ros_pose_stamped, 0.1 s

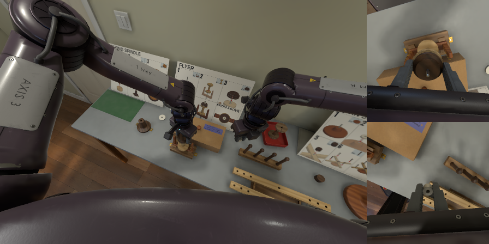R 398 -218 215, 0 0 -100, 25 -97 0, 17. L 421 20 157, 0 0 -100, 63 78 0, 53. Base. Head 3 57. Camera 125 2 752, 54 3 -84, 5 -100 0
right_pose: {position: {x: 0.3980, y: -0.2184, z: 0.2146}, orientation: {x: 0.992, y: 0.128, z: -0.001, w: 0.001}}
right_gripper: {position: 0.0166}
left_pose: {position: {x: 0.4212, y: 0.0198, z: 0.1572}, orientation: {x: -0.334, y: -0.943, z: 0.000, w: 0.002}}
left_gripper: {position: 0.0527}
base: {forward: 0.0000, left: 0.0000, turn_left: 0.000}
head: {pan: 0.053, tilt: 1.001}

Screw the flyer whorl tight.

right_pose: {position: {x: 0.3982, y: -0.2184, z: 0.2148}, orientation: {x: 0.992, y: 0.128, z: -0.001, w: 0.001}}
right_gripper: {position: 0.0000}
left_pose: {position: {x: 0.4213, y: 0.0189, z: 0.1566}, orientation: {x: -0.559, y: -0.829, z: -0.001, w: 0.003}}
left_gripper: {position: 0.0428}
base: {forward: -0.0001, left: 0.0000, turn_left: 0.000}
